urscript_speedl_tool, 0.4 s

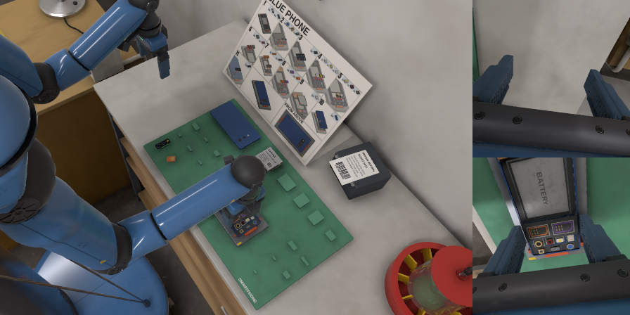R 71 1024 430, 0 100 0, 82 0 58, 72. L -180 937 854, 1 100 1, -63 0 78, 94. Base. Camera 1069, 5 86 50, 100 -6 0

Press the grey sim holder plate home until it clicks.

speedl(in_tool([0.001, 0.000, -0.007, 0.00, 0.00, 0.00]), a=5) # right
rq_move(155) # right
speedl(in_tool([0.000, 0.000, 0.000, 0.00, 0.00, 0.00]), a=5) # left
rq_move(0) # left
set_base([0.000, 0.000, 0.000])
